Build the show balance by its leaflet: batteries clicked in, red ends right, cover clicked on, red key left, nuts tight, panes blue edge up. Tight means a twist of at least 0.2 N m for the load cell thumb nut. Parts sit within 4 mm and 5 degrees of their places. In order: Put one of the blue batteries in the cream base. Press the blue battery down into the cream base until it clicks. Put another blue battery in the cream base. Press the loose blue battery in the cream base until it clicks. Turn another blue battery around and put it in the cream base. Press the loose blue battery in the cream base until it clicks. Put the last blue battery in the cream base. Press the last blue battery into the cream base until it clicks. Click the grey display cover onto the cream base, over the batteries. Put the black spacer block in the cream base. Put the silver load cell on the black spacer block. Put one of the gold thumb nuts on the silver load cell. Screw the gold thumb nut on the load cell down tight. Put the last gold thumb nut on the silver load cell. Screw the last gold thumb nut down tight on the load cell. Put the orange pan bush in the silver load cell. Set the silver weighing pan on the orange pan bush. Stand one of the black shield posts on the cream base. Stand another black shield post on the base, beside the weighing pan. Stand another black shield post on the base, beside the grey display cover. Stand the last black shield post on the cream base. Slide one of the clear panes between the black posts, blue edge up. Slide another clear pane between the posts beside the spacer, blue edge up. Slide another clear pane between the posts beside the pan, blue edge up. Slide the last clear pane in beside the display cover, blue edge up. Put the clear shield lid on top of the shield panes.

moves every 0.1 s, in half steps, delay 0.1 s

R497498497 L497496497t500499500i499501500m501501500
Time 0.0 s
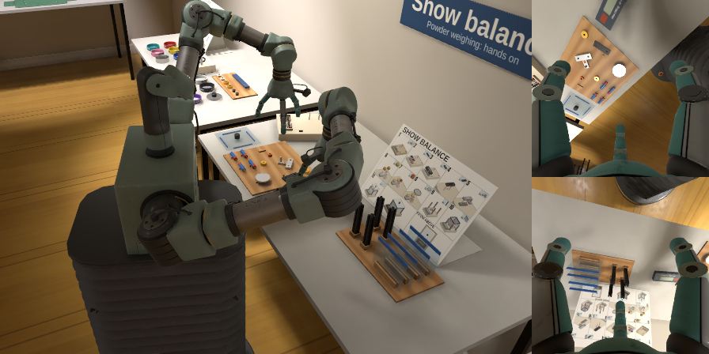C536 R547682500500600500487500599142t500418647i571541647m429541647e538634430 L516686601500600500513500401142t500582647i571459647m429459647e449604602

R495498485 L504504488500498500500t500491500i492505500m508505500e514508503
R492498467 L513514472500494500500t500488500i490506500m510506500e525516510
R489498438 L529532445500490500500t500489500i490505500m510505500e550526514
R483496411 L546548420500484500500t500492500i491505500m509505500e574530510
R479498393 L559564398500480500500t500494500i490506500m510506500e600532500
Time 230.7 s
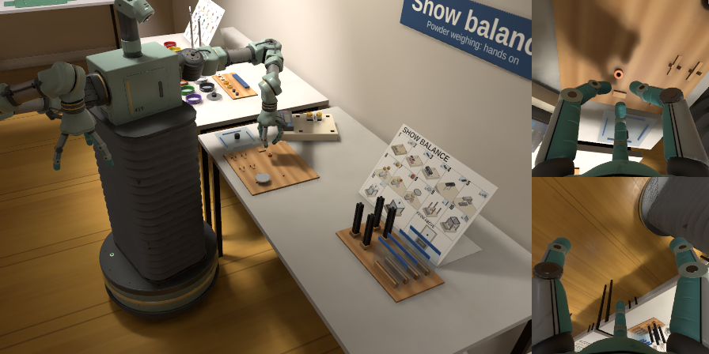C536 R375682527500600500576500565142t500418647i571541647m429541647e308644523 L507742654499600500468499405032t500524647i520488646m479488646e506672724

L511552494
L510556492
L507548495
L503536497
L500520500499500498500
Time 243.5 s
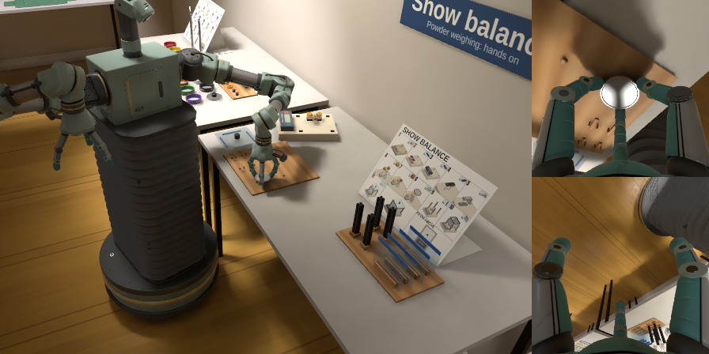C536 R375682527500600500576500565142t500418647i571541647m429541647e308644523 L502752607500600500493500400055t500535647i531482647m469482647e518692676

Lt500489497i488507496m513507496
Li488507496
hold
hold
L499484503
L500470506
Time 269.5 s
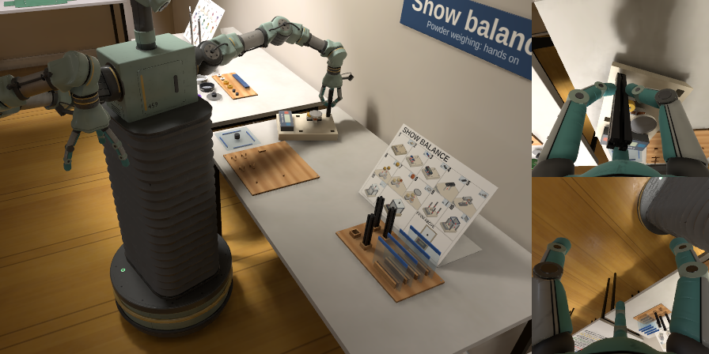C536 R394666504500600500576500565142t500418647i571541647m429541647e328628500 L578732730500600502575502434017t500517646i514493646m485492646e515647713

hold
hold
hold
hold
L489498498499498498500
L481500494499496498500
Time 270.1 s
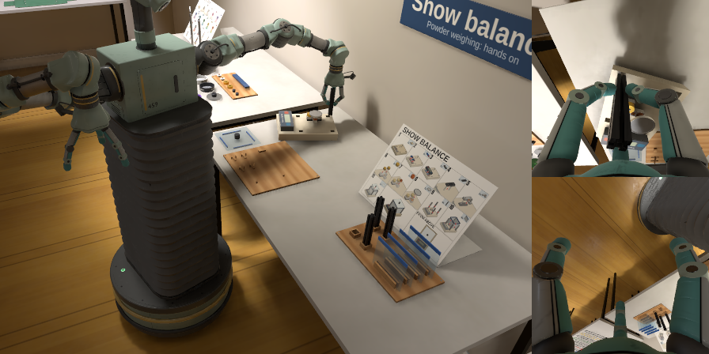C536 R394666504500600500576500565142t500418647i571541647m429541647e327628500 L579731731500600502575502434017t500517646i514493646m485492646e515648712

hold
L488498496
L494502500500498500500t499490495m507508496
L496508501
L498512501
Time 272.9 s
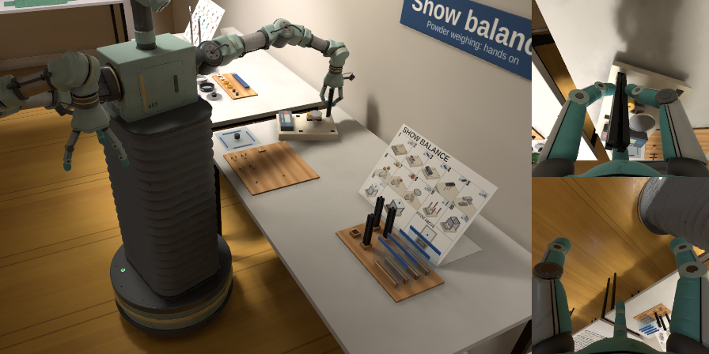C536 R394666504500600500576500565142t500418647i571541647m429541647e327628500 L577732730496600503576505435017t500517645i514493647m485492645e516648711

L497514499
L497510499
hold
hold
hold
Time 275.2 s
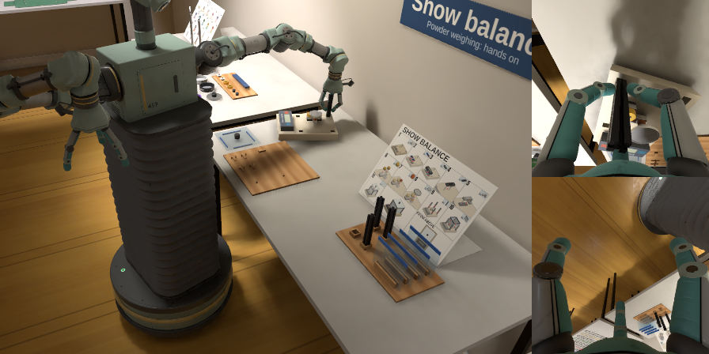C536 R394666504500600500576500565142t500418647i571541647m429541647e327628500 L577739730496600503576505435023t500520646i516491646m482491646e518652709

hold
Lt500503501i505497500m497498501
Lt500502501
Li501499500m500499501
L496486501m500499500
L496464501
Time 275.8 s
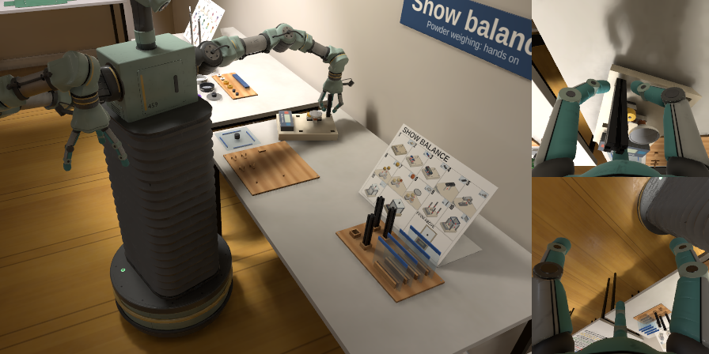C536 R394666504500600500576500565142t500418647i571541647m429541647e327628500 L577739730496600503576505435035t500526647i522487647m478488647e518652710

L498440501
L498424501
L497414499e480470520
L496412499e481468517
L496420495e486472514
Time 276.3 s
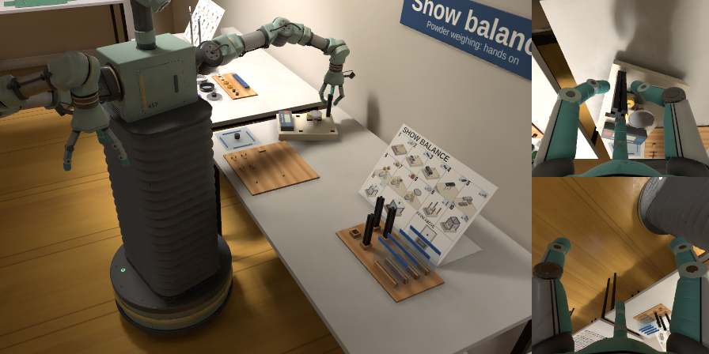C536 R394666504500600500576500565142t500418647i571541647m429541647e327629500 L577726730496600503576505435036t500526647i522487647m478487646e514645714

L496434489
L498456458498496501500
L496472418500492500500
L495486379499490498500
L495492355499488498500
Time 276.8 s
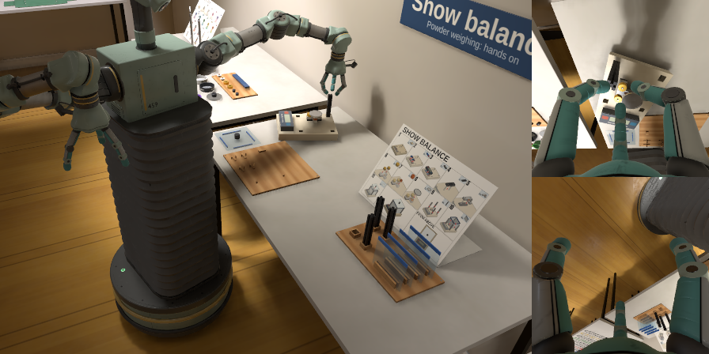C536 R394666504500600500576500565142t500418647i571541647m429541647e327628500 L577715721496600502577505437036t500526647i522487647m478487646e511639715

L495496343499488498500
L495498336497486499500
L495498336497486499500e528536477
L495496338497486499500
L495496336499486498500
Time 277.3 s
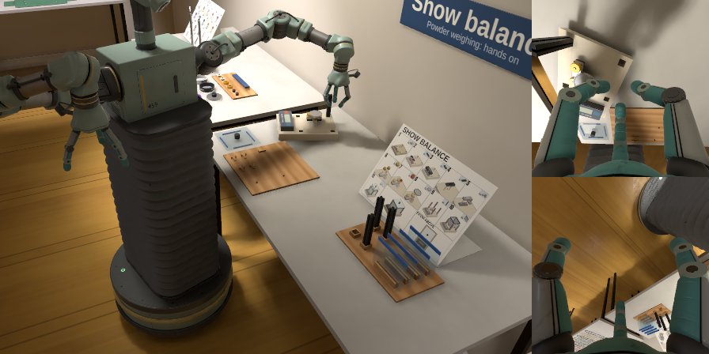C536 R394666504500600500576500565142t500418647i571541647m429541647e328628500 L577715687497600502583504445036t500526647i522487647m478487646e515643711

L495496336499486498500
L495496336499486498500
L495496338497486499500
L495496338497486499500
L495498338499486498500
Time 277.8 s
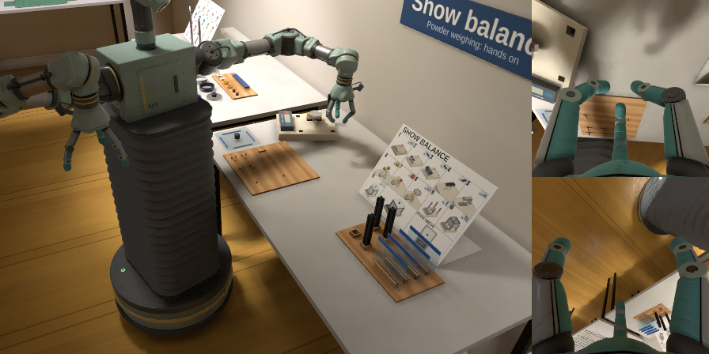C536 R394666504500600500576500565142t500418647i571541647m429541647e327628500 L576715652498600501588502453036t500526647i522487647m478487646e527659697

L495496336499486496500
L495496336499486496500e548536372
L493496339499488498500e541516371
L495496343499488498500e536500368
L496494363499490498500e526492382
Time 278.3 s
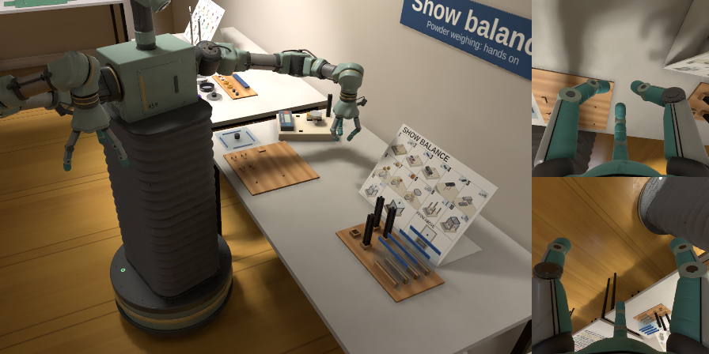C536 R394666504500600500576500565142t500418647i571541647m429541647e327628500 L576715617499600500593501463036t500526647i522487647m478487646e536667671

L496496395499490498500e516488409
L496496436
hold
hold
L498498501
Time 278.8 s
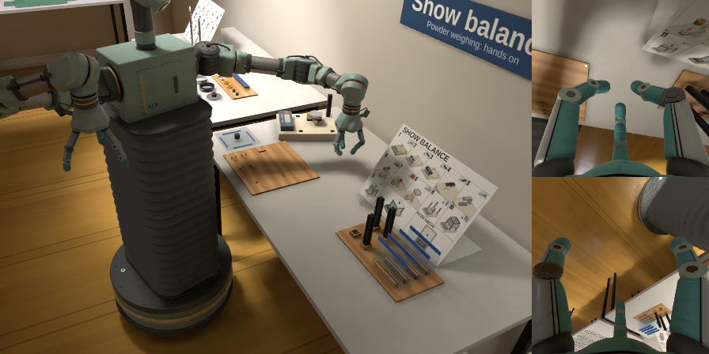C536 R394666504500600500576500565142t500418647i571541647m429541647e327628500 L576714599500600500595501468036t500526647i522487647m478487646e539665658

L498498501
hold
hold
B505498500
B514494500
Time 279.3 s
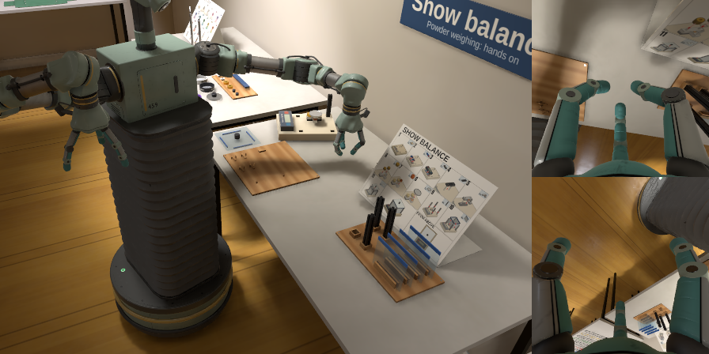C536 R394666504500600500576500565142t500418647i571541647m429541647e327629499 L576714599500600500595500467036t500526647i522487647m478487646e539665658

B524490500
B533487500
B541484500
B547481500
B551479500
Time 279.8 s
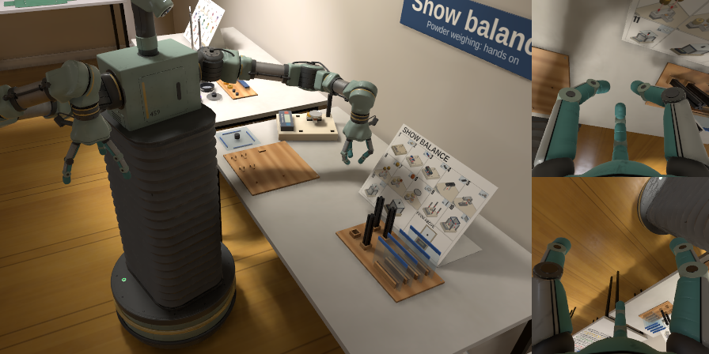C536 R401666485500600500576500565142t500418647i571541647m429541647e334629480 L582715579499600500595501467036t500526647i522487647m478487646e545665638

B553479500
B552479500
B550480500
B546481501
B540484500
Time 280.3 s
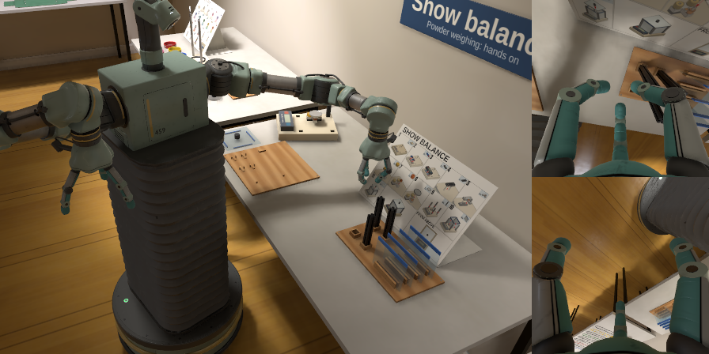C536 R410666457500600500576500565142t500418647i571541647m429541647e343628453 L592715552500600500595500468036t500526647i522487647m478487646e555665612

B532487500
B523491500
B513495500
hold
hold
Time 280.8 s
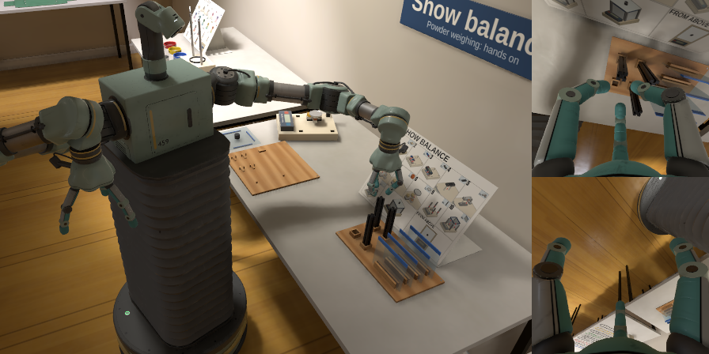C536 R414666446500600500576500565142t500418647i571541647m429541647e346629442 L595714541500600500595500467036t500526647i522487647m478487646e558665601

hold
hold
hold
hold
hold
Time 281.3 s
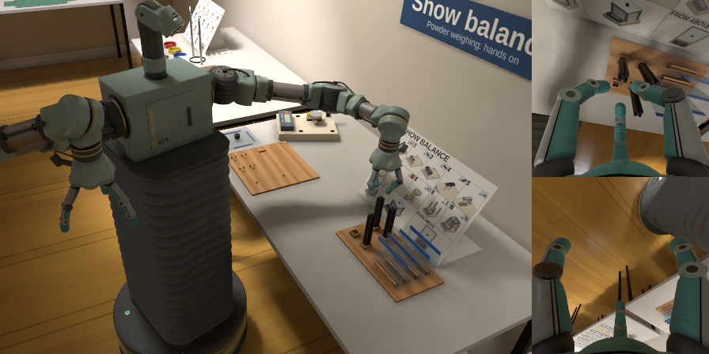C536 R414666446500600500576500565142t500418647i571541647m429541647e347628442 L595715541499600500595501468036t500526647i522487647m478487646e558665601

hold
hold
hold
hold
hold
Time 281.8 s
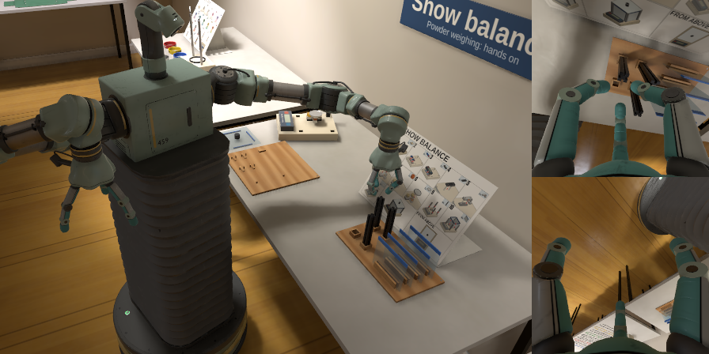C536 R414666447500600500576500565142t500418647i571541647m429541647e347628442 L595714542500600500595500468036t500526647i522487647m478487646e558665601

L506514504
L513530506
L515550507
L512560504
L506568504
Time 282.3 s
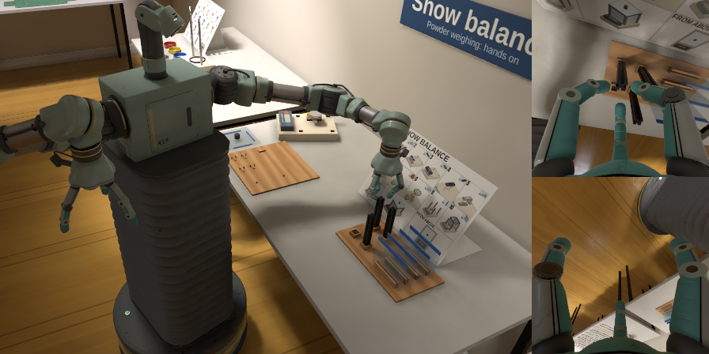C536 R414666447500600500576500565142t500418647i571541647m429541647e347628442 L598722542499600500595501467036t500526647i522487647m478487646e558669600

L501568504
L499568503
L498566501499498498500
L498558501
L498548501
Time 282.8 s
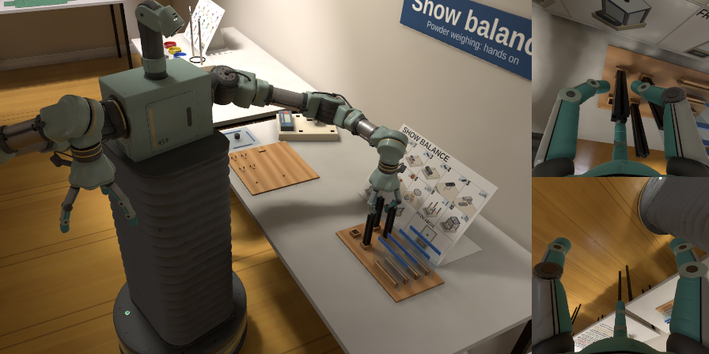C536 R414666447500600500576500565142t500418647i571541647m429541647e347628442 L598737542500600500595500468036t500526647i522487647m478487646e556676599

L499528503
hold
hold
L498498501t500495500i496502500m503502500
Lt500488500i490506500m510506500
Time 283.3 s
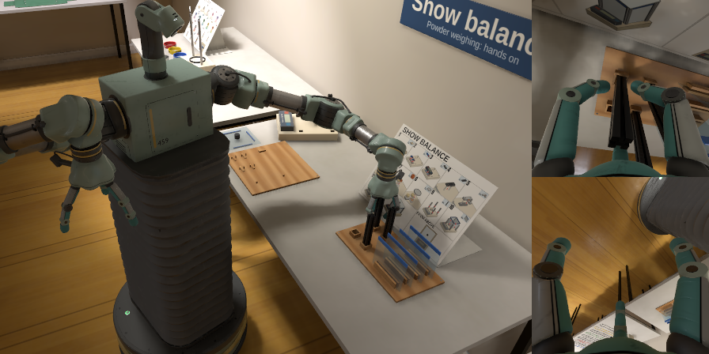C536 R414666447500600500576500565142t500418647i571541647m429541647e347628442 L598741543500600500595500468034t500525647i522488647m478487646e556678599

Lt500493500i495503500m506503500
Lt500496498i494503498m506503498
Lt500493496i490505495m509505495
Lt500493497i492505496m507505496
Li493504497
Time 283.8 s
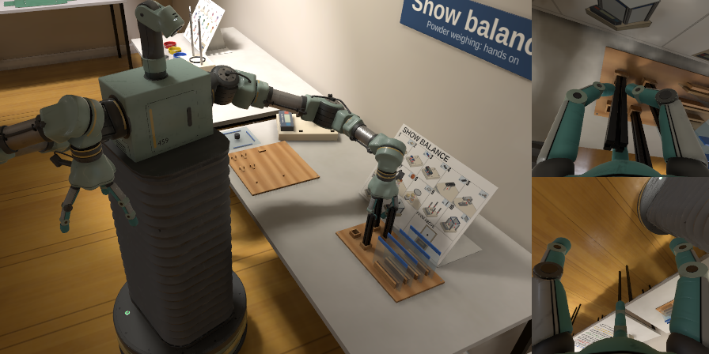C536 R414666447500600500576500565142t500418647i571541647m429541647e347628442 L598741542500600500595500468018t500517646i514491646m485491645e556678599

hold
Li494505497m507504497
hold
Li493505497
Lt500493497m507505497
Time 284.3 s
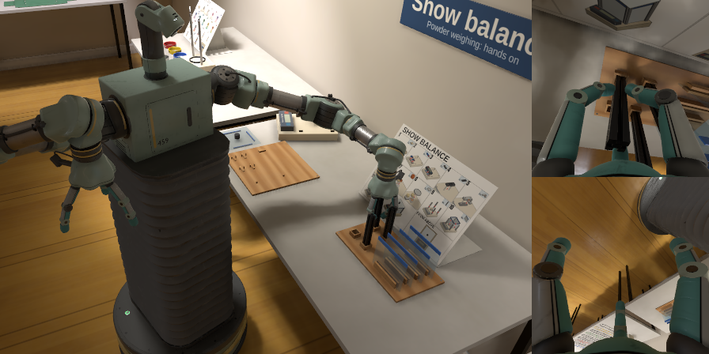C536 R414666447500600500576500565142t500418647i571541647m429541647e347628442 L598741542500600500595500468018t500517646i515492646m486491646e556678599

hold
Li492505496
Lm507506496
L499496503i492506496
Lm508506496
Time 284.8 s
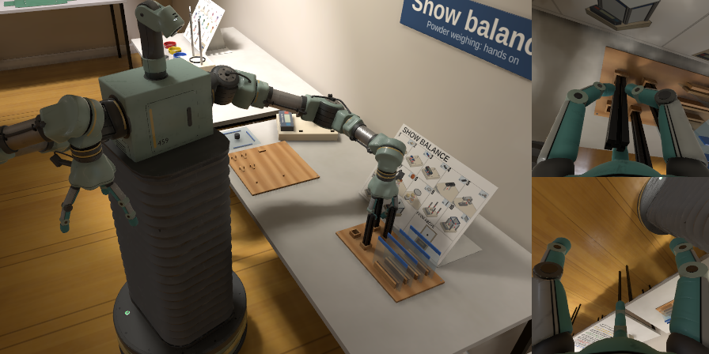C536 R414666447500600500576500565142t500418647i571541647m429541647e347628442 L598741542500600500595500468017t500517646i514492646m485492646e556678599

Lt500492497
hold
Li492506495
hold
hold
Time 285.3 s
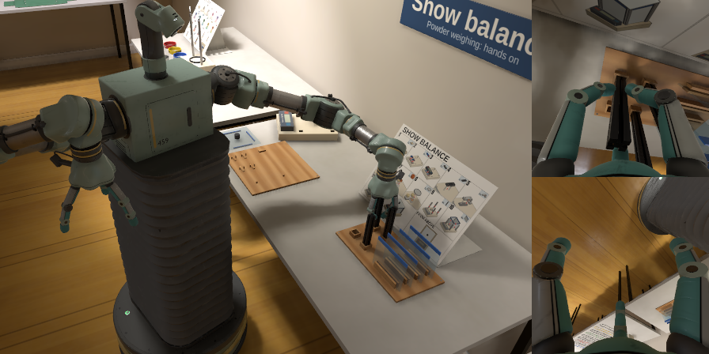C536 R414666447500600500576500565142t500418647i571541647m429541647e347628442 L598741543500600500595500468017t500517646i514492646m485492646e556678599

L496478501
L498464505
L495460523500502500500
L492468550500504500500
L487480588500508500500
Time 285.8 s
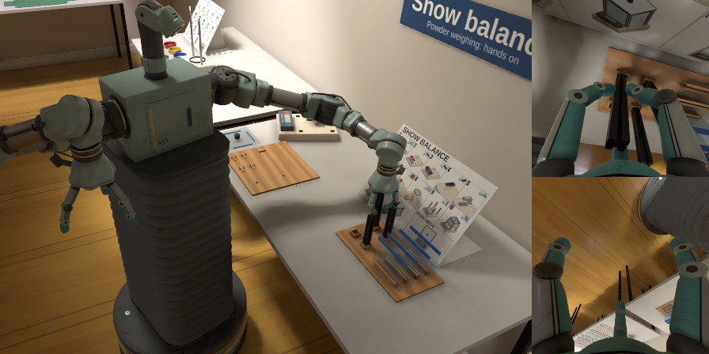C536 R414666447500600500576500565142t500418647i571541647m429541647e347628442 L598736546500600500595500467017t500517646i514492646m485492646e556675603

L484486622500510500500
L482490647500512500500
L480490658501512502500
L479490661501512502500
L479488661501512502500
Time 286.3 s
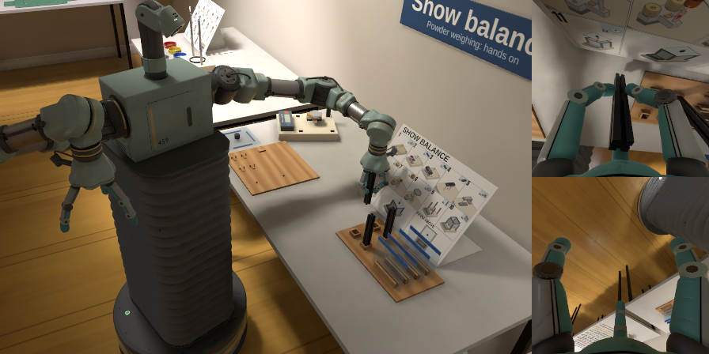C536 R414666447500600500576500565142t500418647i571541647m429541647e347629442 L595734575500600500591500460017t500517646i514492646m485492646e550668630

L479488661500512500500t500491496i493507496m508507496
L479488661500512500500
L479488661500512500500
L479488661500512500500
L479488661500512500500
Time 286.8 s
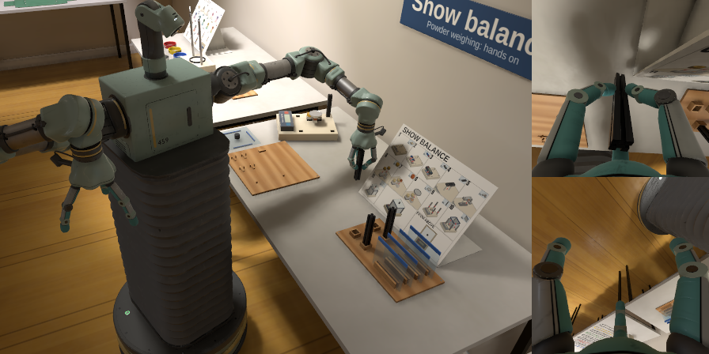C536 R414666447500600500576500565142t500418647i571541647m429541647e347628442 L591733610500600500587500451017t500517646i515493646m485492646e539648650

L479488661500512500500
L479488661500512500500
L479488661502512499500
L479488661502512499500
L479488661502512499500
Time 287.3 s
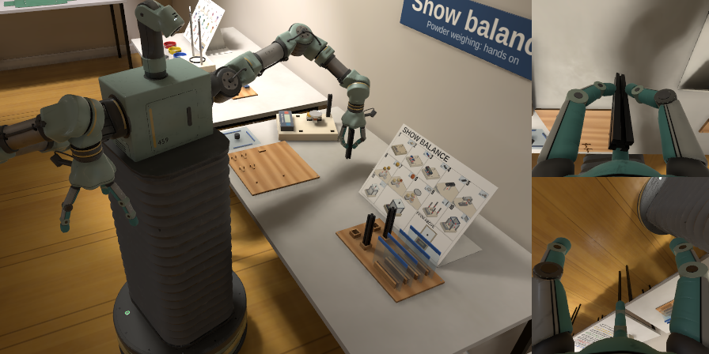C536 R414666447500600500576500565142t500418647i571541647m429541647e347628442 L587731644500600501583500444017t500517646i515493646m486492646e529634658

L479488661500512500500e465494527
L479490661500514500500
L479490661500514500500
L479490656502514499500
L482492638502512499500
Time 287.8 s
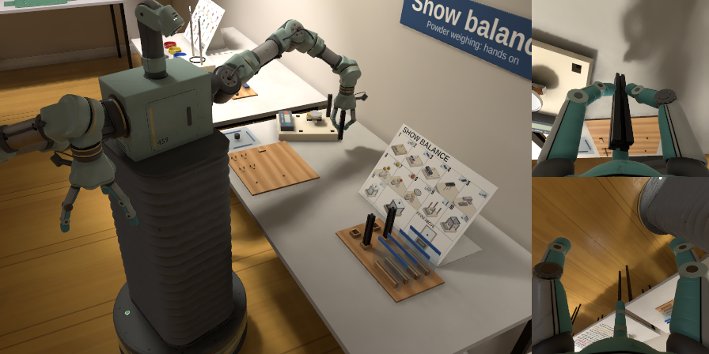C536 R414666447500600500576500565142t500418647i571541647m429541647e347628442 L583730679500600500577500436017t500517646i515493646m486492646e523636663

L484498614502510499500
L488506579
L491512552502504499500
L494510525i493506496m507508495
hold
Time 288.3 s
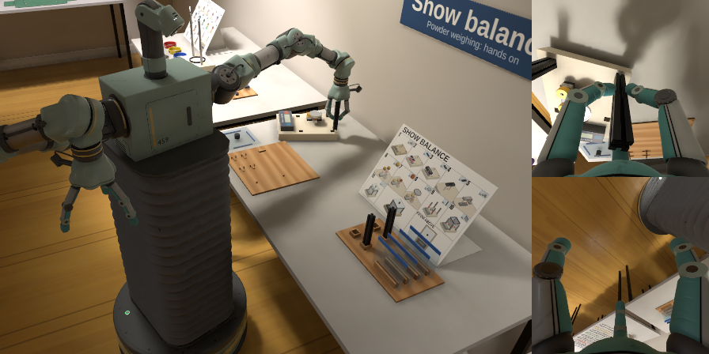C536 R414666447500600500576500565142t500418647i571541647m429541647e347628442 L580731696500600501574500433017t500517646i515493646m485492646e525643664

hold
L498496501
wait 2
L492498494496504501500
L486500490494506500500
L484498491
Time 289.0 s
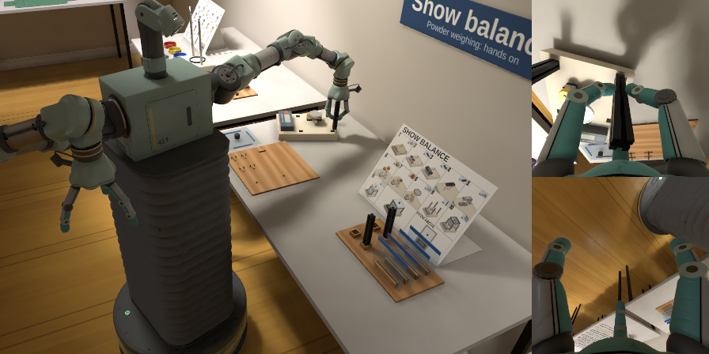C536 R414666447500600500576500565142t500418647i571541647m429541647e347628442 L580732696500600500573500432017t500517647i515493646m485493646e524643664

L490498495
L494502500
L498508501
L498512501
L498512501
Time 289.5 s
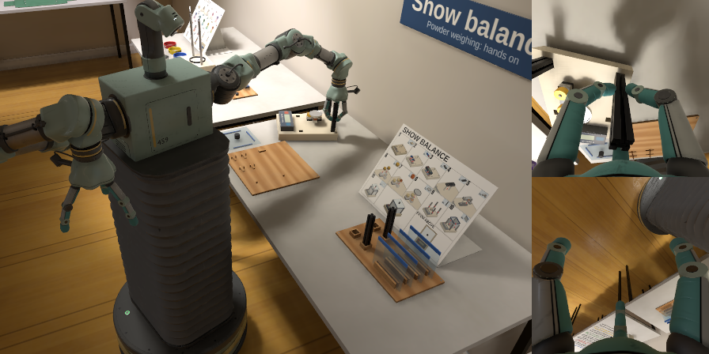C536 R414666447500600500576500565142t500418647i571541647m429541647e347628442 L579733695500600498572499431017t500517647i515493646m485493646e524643664

Lt500490495i494506497m506506496
hold
hold
hold
L498494501
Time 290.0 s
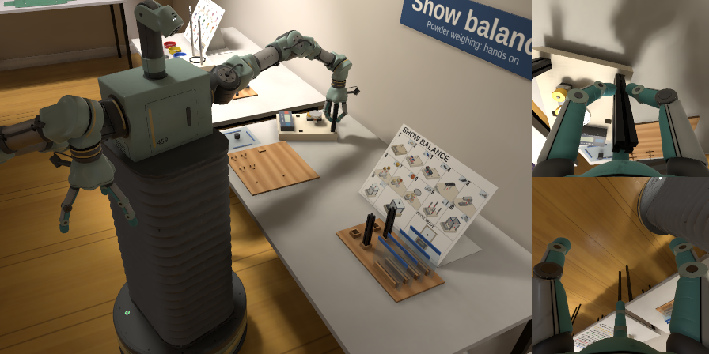C536 R414666447500600500576500565142t500418647i571541647m429541647e347628442 L579734695501600498572498431017t500518646i514493645m485493645e524644664

L501482502
L508482504
L515484505
L512490504
hold
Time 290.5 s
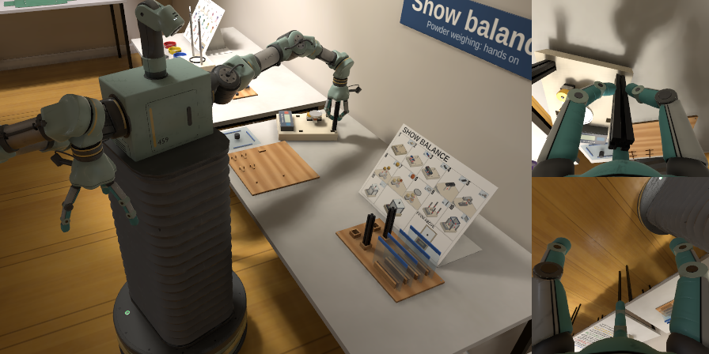C536 R414666447500600500576500565142t500418647i571541647m429541647e347628442 L581732696500600498572499431017t500517646i515493646m485493645e526644663

hold
hold
L487500498501496497500
L479500495502492495500
L479498495
L485498495
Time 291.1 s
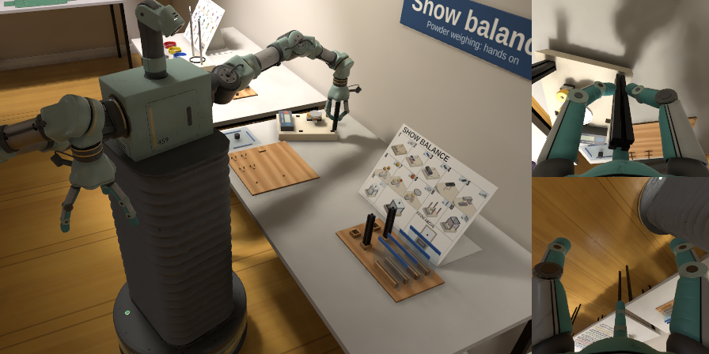C536 R414666447500600500576500565142t500418647i571541647m429541647e347628442 L579732695501600499574498433017t500517646i515493646m485493645e523641665

L492502496
L497508499m506506497
L497512499
L498514501
hold
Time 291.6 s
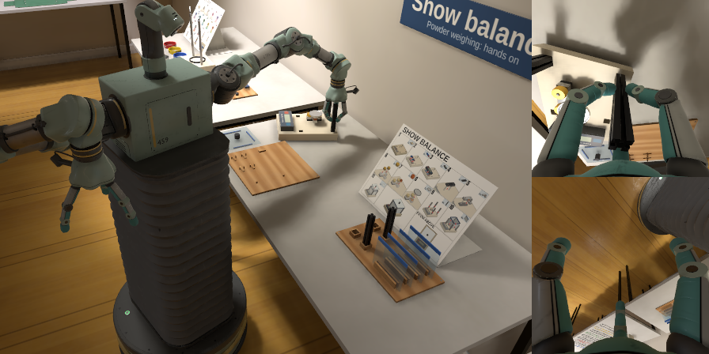C536 R414666447500600500576500565142t500418647i571541647m429541647e347628442 L578734695502600499575498433017t500517646i515493646m485493645e523642665

L498502501
hold
hold
L498506501
L498516501
L497520499
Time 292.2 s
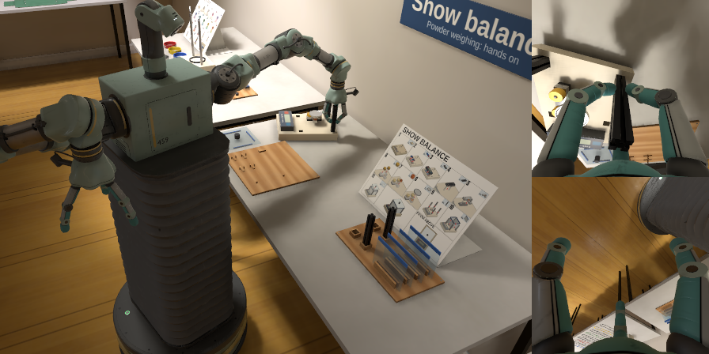C536 R414666447500600500576500565142t500418647i571541647m429541647e347628442 L578736695502600499574498433017t500517646i515493646m485493646e523644665

L497516499
hold
L498502501
hold
hold
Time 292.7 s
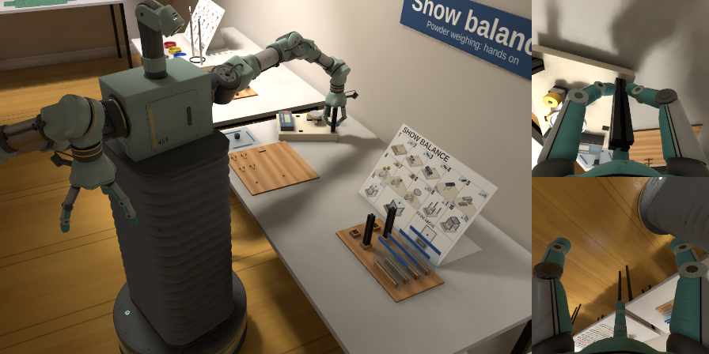C536 R414666447500600500576500565142t500418647i571541647m429541647e347628442 L578739695502600499574498433017t500517646i515493646m485493645e524645664

hold
Lt500492496i495505497m504504498
Lt500497499i498502499m501501499
Lt500501500i501500500m499500500
Lt500502500i502499500m498499500
Lt500503500i503498500m497499500
Lt500504500i504498500m496498500
Lt500506500i506496500m495496500
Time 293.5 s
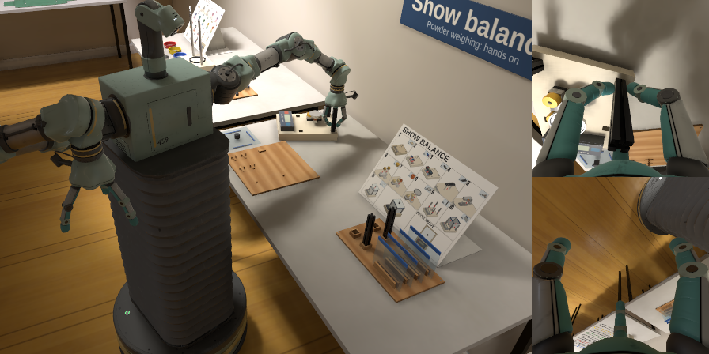C536 R414666447500600500576500565142t500418647i571541647m429541647e347628442 L578739695502600499574498433025t500521646i518491646m482491646e524645664

Lm496496501
Lm497497501
Li501498500
L496494501
L496476501
L497456499e481478511
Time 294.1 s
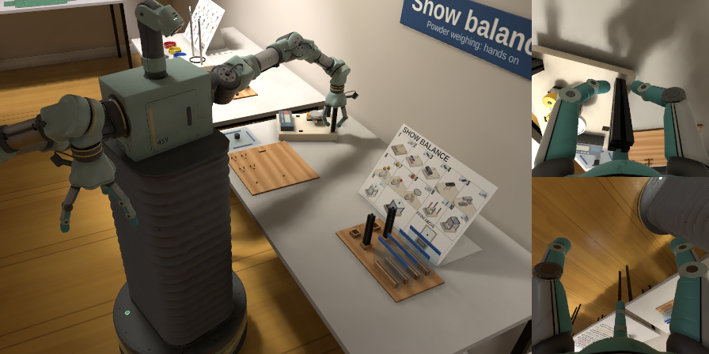C536 R414666447500600500576500565142t500418647i571541647m429541647e347628442 L578739695502600499574498433035t500526646i522487646m478488646e524645664

L497434499e477466513
L497422499e477456508
L498414501
L497416499
L498426494
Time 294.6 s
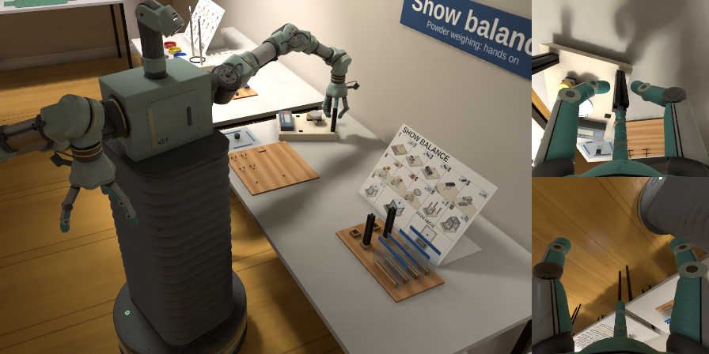C536 R414666447500600500576500565142t500418647i571541647m429541647e347629442 L578725695502600500574498433035t500526646i522487646m478488646e519636666

L498442484
L500460453497496499500
L500476417498494501500
L502488380500492500500
L501492360500492500500
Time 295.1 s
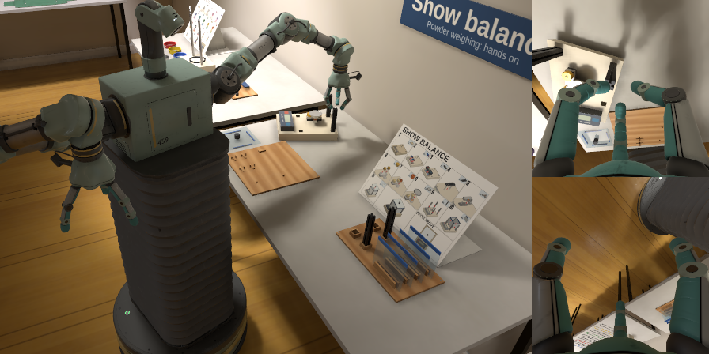C536 R414666447500600500576500565142t500418647i571541647m429541647e347628442 L579715686502600499576498435035t500526646i522487646m478488646e517626665

L502496346500490500500
L502496344498490501500e515468476
L504498344498490501500e523480475
L504498344498490501500
L502498344498488501500
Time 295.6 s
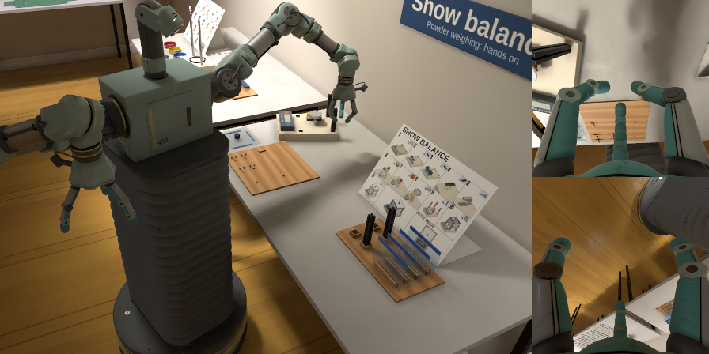C536 R414666447500600500576500565142t500418647i571541647m429541647e347628442 L580715653502600500580498440035t500526646i522487646m478488646e520618660

L502498344498488501500
L502496344498488501500
L502496344500490500500
L501498342500490500500
L501498349498490501500
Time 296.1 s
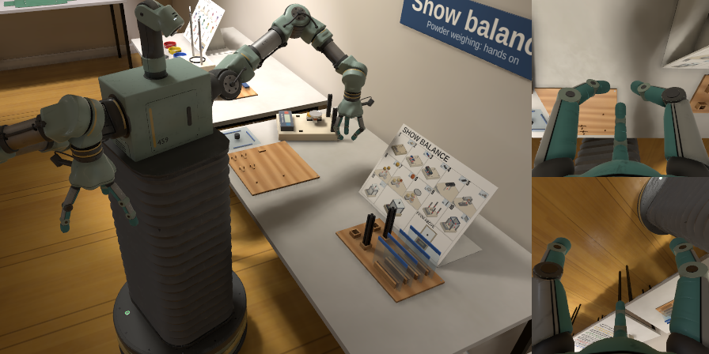C536 R414666447500600500576500565142t500418647i571541647m429541647e347628442 L581715619501600500585499447035t500526646i522487646m478488646e531620651

L502498368498490501500e553566470
L501496391e545574478
L501496408497494499500
L500496417499494498500
L501496425500494500500e537538461
